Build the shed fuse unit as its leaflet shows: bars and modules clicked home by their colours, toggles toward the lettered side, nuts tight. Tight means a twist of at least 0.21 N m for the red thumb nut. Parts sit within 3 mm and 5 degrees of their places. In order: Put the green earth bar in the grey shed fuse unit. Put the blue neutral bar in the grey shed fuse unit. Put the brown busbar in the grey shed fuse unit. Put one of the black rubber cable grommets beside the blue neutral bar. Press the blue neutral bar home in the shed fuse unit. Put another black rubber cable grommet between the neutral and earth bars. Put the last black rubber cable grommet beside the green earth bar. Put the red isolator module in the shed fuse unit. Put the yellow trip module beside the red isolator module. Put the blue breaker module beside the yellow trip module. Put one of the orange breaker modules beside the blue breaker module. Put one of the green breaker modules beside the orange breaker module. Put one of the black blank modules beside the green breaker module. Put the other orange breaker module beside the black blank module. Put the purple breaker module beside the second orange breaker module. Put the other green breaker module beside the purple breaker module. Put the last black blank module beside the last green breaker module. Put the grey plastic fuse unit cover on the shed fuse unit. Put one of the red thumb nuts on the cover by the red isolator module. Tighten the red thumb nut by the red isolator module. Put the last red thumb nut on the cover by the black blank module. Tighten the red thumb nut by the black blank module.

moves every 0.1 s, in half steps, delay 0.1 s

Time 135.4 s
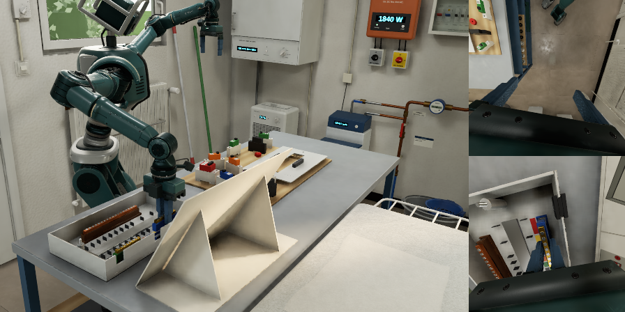C520 R457647519500600501584501445013e393562541 L476563776498600499430499571110e407535793

R500498500
R500504500
R500512500
R500516500
R500518500
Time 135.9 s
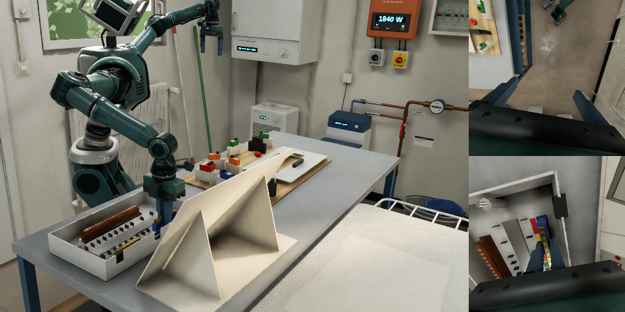C520 R457649519500600501584501445013e394563541 L476563776498600499430499571110e407535793

R500516500
R500514500
R500512500
R500510500
R500510500
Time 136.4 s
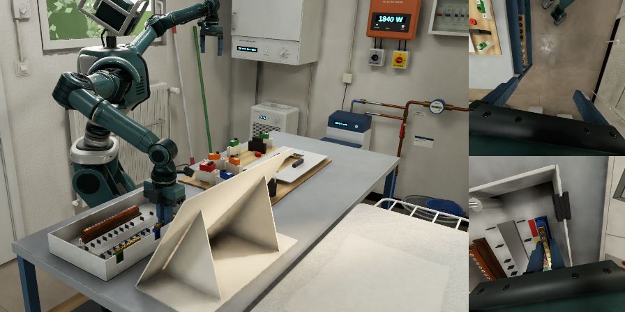C520 R457653519500600502584501445013e395563540 L476563776498600499430499571110e407535793

R500510500
R500510500
R500512500
R499514498
R500516500
R500518500
